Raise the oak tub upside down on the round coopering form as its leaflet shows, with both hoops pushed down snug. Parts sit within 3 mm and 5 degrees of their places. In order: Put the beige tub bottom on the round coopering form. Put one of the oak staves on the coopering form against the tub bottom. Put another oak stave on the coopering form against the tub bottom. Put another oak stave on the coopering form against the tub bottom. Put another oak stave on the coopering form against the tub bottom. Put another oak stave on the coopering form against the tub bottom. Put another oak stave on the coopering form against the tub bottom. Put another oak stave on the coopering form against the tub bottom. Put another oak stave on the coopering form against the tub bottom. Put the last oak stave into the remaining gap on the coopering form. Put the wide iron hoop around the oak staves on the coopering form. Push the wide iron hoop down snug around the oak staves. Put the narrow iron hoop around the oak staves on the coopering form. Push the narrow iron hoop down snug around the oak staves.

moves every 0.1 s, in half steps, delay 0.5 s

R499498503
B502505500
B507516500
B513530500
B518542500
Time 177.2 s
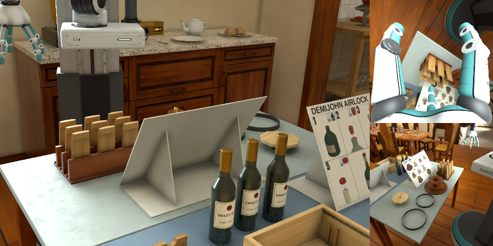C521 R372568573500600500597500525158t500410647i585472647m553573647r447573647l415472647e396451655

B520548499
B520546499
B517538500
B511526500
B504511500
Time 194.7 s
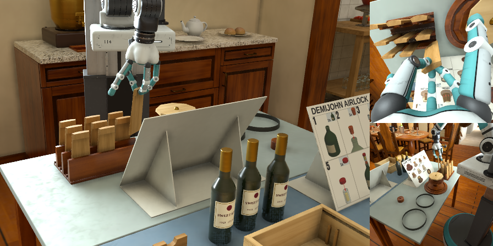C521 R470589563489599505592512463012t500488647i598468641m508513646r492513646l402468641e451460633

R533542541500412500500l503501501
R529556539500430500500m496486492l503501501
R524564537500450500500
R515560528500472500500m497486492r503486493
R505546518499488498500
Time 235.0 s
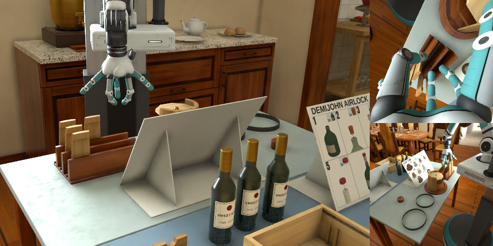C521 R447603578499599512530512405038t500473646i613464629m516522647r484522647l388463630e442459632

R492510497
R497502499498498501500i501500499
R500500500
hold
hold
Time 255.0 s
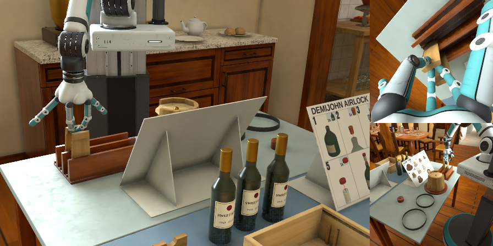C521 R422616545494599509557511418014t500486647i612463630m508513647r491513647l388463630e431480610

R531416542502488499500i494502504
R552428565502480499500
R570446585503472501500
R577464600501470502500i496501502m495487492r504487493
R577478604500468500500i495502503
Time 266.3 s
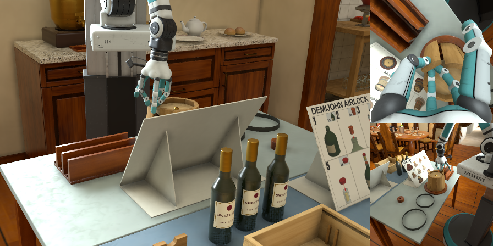C521 R477610594488599495590513541010t500485647i590471645m507510647r493510646l410471645e459459640

R496498500
Rr504487493
hold
Rm496485492
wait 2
R504498503
R513496507503498501500
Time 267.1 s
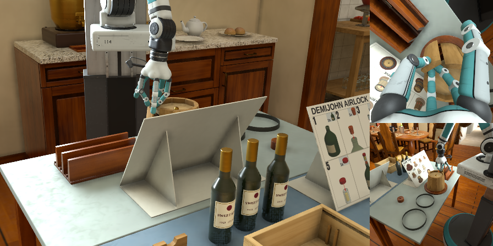C521 R477611594488599495590513541010t500485647i589471645m507510647r493510646l410471645e459459639

R518496509
R515498508
R511502508
R507504505
R504508503
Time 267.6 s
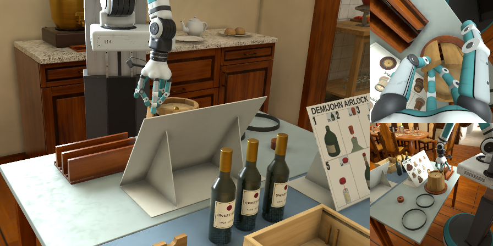C521 R477611594488599495590513541010t500485647i589471645m507510647r493510646l410471645e460459639

R501512502
R499514503t500518489r503488493
R498512501
R498506501
hold
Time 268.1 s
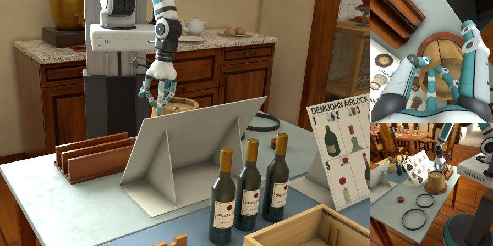C521 R482611596487599496590513542010t500485647i589471645m507510647r493510646l410471645e462460639

hold
Rt500515491m495488493r503490495
R498502501t500507497m499494498r501495498
Rt500499500m501500500r499500500
hold
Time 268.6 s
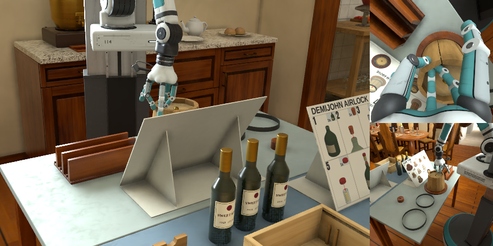C521 R482614596488599496590513542011t500485647i589471645m507510647r493510646l410471645e464462637

R500490504m501501500r499501500
R506476508t500500499
R526462525499500498500t500499499m501502499r499502499
R551456541501502497500t500495499i506498497m504505499r496505500l495498497
R576460559501502497500t500493498i513496492m506508499r494508500l487496492
R594470571503500496500t500490500i513496492m507510501r493509501l485495491
R600478574502500495500t500490500i513496491m507510500r493510500l485495490
R600484574502502495500t500490500i511496491m507510500r493510500l489496491
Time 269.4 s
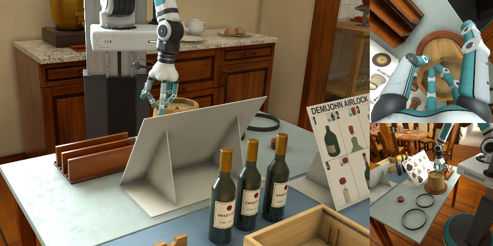C521 R485610598488599496590513542016t500480648i589471645m508512647r492512646l410471645e463459641

R600488574t500490500i509497493m507510500r493510500l493497494
R599492577504500495500t500489500i506498495m507510500r492510500l496498496
R600496578503500494500t500489500m507510500r493510500l497499498
R598498579502502495500t500489500m507509500r493510500
R601500580502502495500t500489500i502499498m507509500r493509500
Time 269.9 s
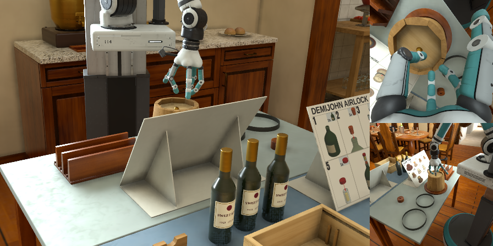C521 R507603614490599496591510541041t500469646i605466636m516523646r484522646l393466635e468456652

R603504579503502494500t500489500i503499497m507509500r493509500
R602510578t500489500m507510500r493509500
R599518577502500495500t500489500i501500499m507510500r493510500l498500498
R595530574502500495500t500489500i501500499m507510500r493510500
R592542571t500489500m507509500r493510500
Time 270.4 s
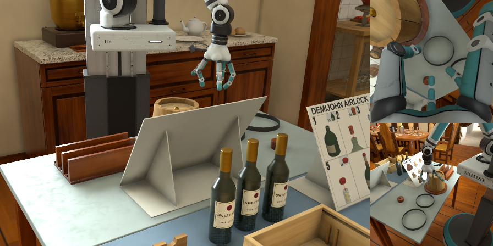C521 R534602635493600497591507540077t500452646i611464631m527537646r473537646l388463630e478459660

R589556566502502495500t500489500m507509500r493509500l497499497
R586570561503502494500t500489500m507509500r493509500
R573586549t500488500m507510500r493509500
R556596538t500490500m507509500r493509500
R537598528500500496500t500492501m507509500r493509500l498499498
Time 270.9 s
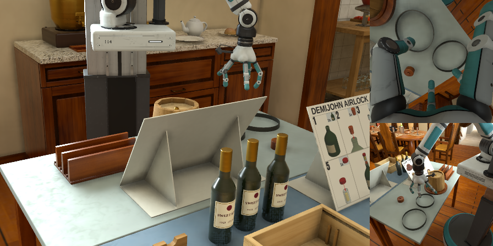C521 R561607655496600498592504539112t500435647i611464631m537551647r463551646l389464631e493468668

R523592517t500494501m506508500r494508500
R509572509t500494500
R502550504t500497499l500500499
R498528501
R498514501
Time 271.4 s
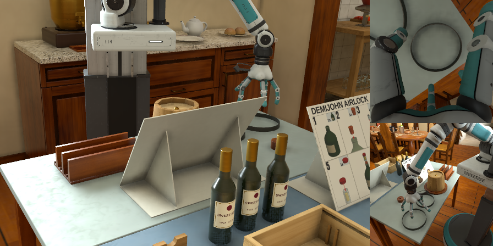C521 R582632670499600499592502538152t500415647i611464631m549568647r450568647l388464630e514493675

hold
Rl498499498
Rl498499498
hold
Rt500499500l496499497
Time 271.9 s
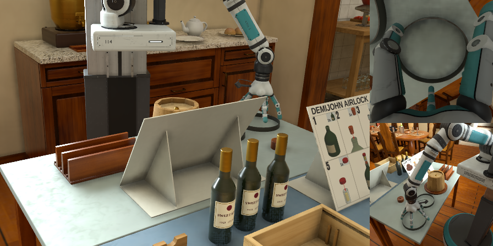C521 R584644672500600500592501538158t500411647i611464631m553573647r447573647l390464632e518503676

Rt500495498m502504498r497504498
Rt500486492m508512493r492512493
Rt500478485m513518486r487519486l498499498
Rt500479483m514518484r487518484l499500498
Rt500486488m509513488r491513488
Rt500494494m505507493
hold
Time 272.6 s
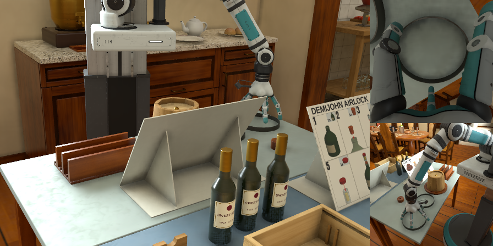C521 R584644672500600500592500538158t500407645i611464631m554575646r445575646l389464631e518503676

hold
R498510501t500501501i499500499m499499501r501498501l502500501
R498522501502502499500t500505504i496501502m496495504r503495504l506502504
R498530501t500508507i492502503m494492506r505492505l509503505
R498528501500502500500t500510509i492503503m493491507r506491507l510503507
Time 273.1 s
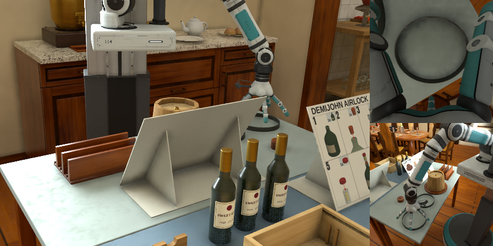C521 R584644672500600500592500538158t500383627i611464631m569595629r431596629l388464629e518503676

R498522501t500511508m494491507r507491507l510503507
R499512503t500511508i497501501m494491508r507491508l511503508
R498504501t500511507i495502503m494491507r506491507l511504507
Rt500505504i492502506m497496504r503496504l505502504
Rt500499499i496501503m498498501r501499501l501501501
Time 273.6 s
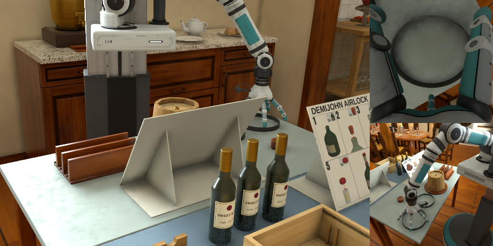C521 R584651672500600500593500537158t500391634i602467637m564588634r436588634l397467635e520508675

R498500501t500503500i497501501m494493504r504494503l507502503
Rt500508503i492503503m491488506r508488506l514505506
R497492499t500511505i488504505m489485507r510485507l518506507
R496480500
R495452498t500510504m489486507r509487506l516506506
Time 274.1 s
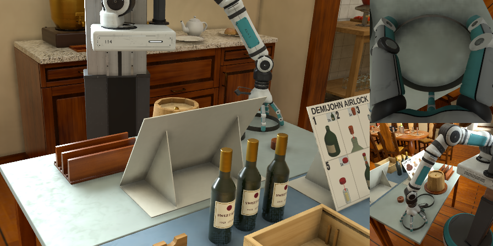C521 R584652672500600500593500537158t500400642i595469640m559581641r441581641l405469641e520509676

R492424493500502500500
R484398486
R469384480500502500500
R455384470500504500500
R441394456
R427412443501504502500
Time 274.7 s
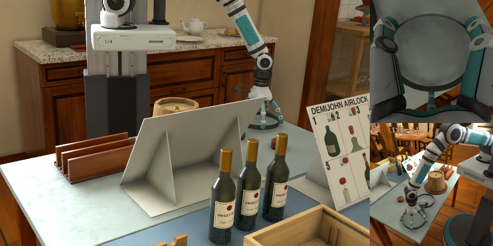C521 R584648672500600500593500537158t500401641i594469640m559579641r443579642l407469642e519506676

R416430436501506502500i488504505r508488505l515506506
R405448428499508503500
R400460422499508503500
R396472419500508500500
R394482418500508500500
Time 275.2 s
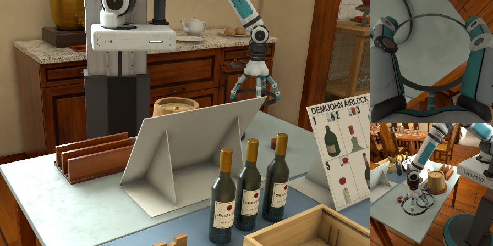C521 R573617663501600500594499535158t500401641i594469640m559579641r443579642l407469642e502476671

R394492418499508503500
R396500419499508503500
R396502419498506501500
R395500420498506501500
R396500419498508501500
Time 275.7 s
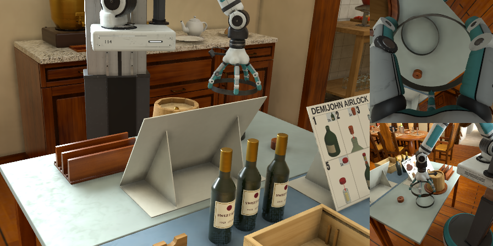C521 R550606645501600501596499528158t500401641i594469640m559579641r443579642l407469642e488464664

R401502419498508501500t500511505m488487507r507488506
R412502427499508503500
R423500439499506503500
R441504456498504501500
R460508471
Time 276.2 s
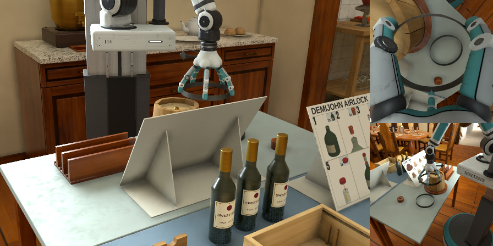C521 R519606620501600501598499521158t500401641i594469640m559579641r443579642l407469642e472458652

R479508486498502501500
R493504495
R497502499
hold
hold
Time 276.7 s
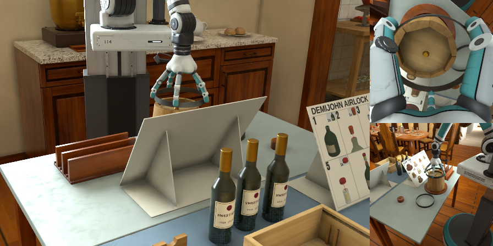C521 R499608604501600501599499516158t500402642i594469640m558580641r442579642l407469641e464458644

hold
R498506505r507488505l515507506
R499518507
R498534505
R499544503
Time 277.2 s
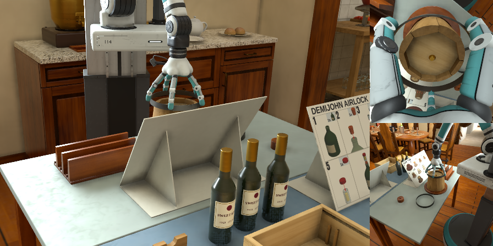C521 R498609603500600500599500515158t500402642i594469640m558580641r442579642l407469641e465459643

R499546503
R499538503
R499522503
R498508501
R498500501
hold
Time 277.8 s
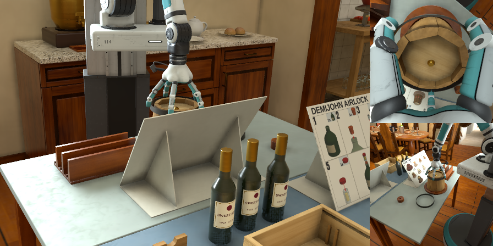C521 R498618603500600500599500515158t500402642i594470641m558580641r442579641l407469641e470464638

hold
R498500501t500506502i494501503m495493504r504494503l507504504
Rt500501500i500500501m500500501r500500501l500500501
R496500502t500499500i501500500m500501500r500501500l499500500
Rt500499499i501500499m500500499r500500499l500500499
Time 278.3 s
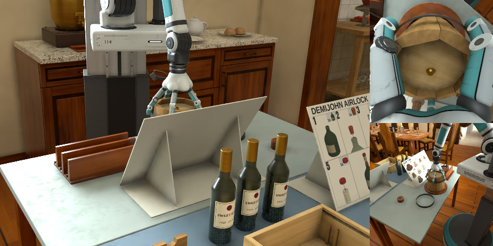C521 R498622604500600500599500515158t500402642i594470641m558580641r442579641l407469641e471466636

R496488502m501501498r499501498l499500498
R495470498t500499499i502499498
R483446489498500501500t500494496i506498496m504505496r496505496l495498496
R469432476t500492495i509497495m504506495r496506495l493498495
R449434455497500504500i507498496
R430446435495500507500i503499498
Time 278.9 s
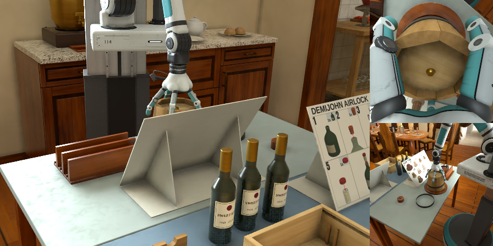C521 R498623603500600500599500515158t500400641i595469641m558580641r442580641l405469641e472467635

R417468419493500508500t500499499i500500499l498500499
R409486412493500508500
R409496412491500509500
R411502416491500509500
R423512427493500508500
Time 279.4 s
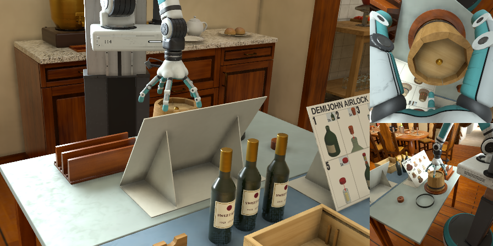C521 R492609598499600499599501515158t500393636i603467635m563586636r438586636l400467636e462459641

R442526442494500505500
R463554465496500505500
R482580487
R496594500496500502500
R504594507
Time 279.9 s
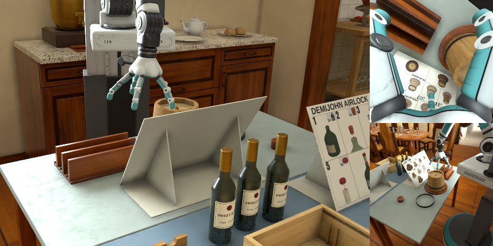C521 R469605575492599492598509515158t500392635i603467635m563587635r437587635l398467635e452460635

R505578509
R504558507
R503540505
R503528505
R500518504
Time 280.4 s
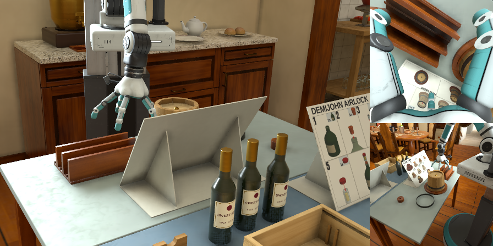C521 R460624566489599490598513515158t500392635i603467634m563587635r437587635l398467635e454474618

R500510504
hold
hold
R499506503
Rm501502499
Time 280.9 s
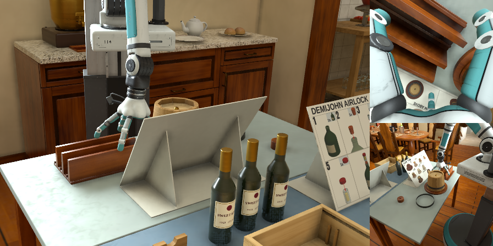C521 R461637567489599489598513515158t500392635i603467634m563587635r437587635l398467635e456481612

R499502503
R501492502
R502474499m501503499
R498440496m502503498
R495408494
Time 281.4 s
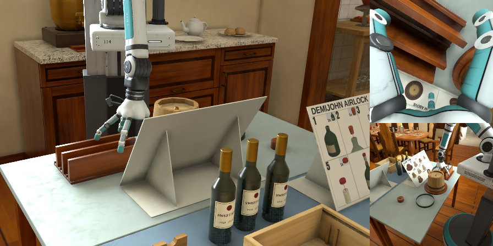C521 R461637568492599491599509513158t500392635i603467634m563586635r437587635l398467635e455481612

R493390495m501501499
R493388499m500499500
R508406511502496499500
R527432529503492496500
R551456554503486494500
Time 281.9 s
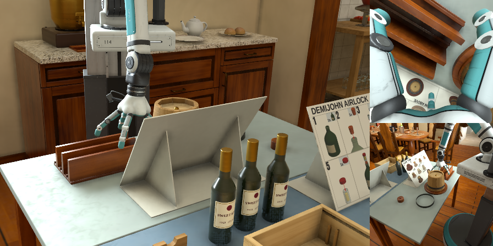C521 R462629567489599489598512515158t500392635i603467634m563588635r437587635l398467635e454473618

R571470575505482493500
R586482590507480492500
R594490597509478491500
R595496599508476489500
R593498596508476489500
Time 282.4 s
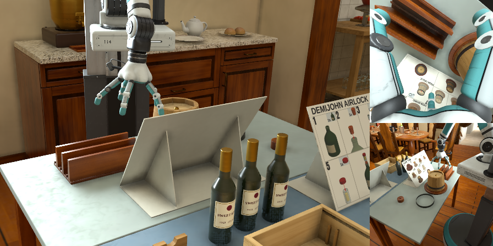C521 R464606569490599489598511518158t500392635i603467634m563587635r437587635l398467635e451461632

R592498594509476491500
R592500594509478491500
R592502594509478491500
R592502594511476490500
R592500594511476492500
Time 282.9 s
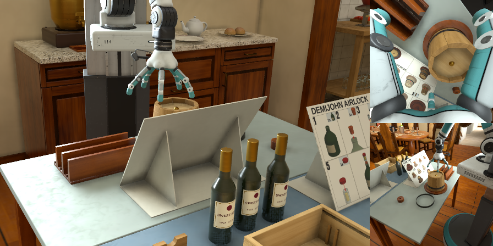C521 R487602593499600493593503536158t500392635i603467634m564587634r437587635l398467635e457455646

R589502591511478492500
R584516582510478493500
R574534572510480493500
R551560550508488494500
R527580526504494495500
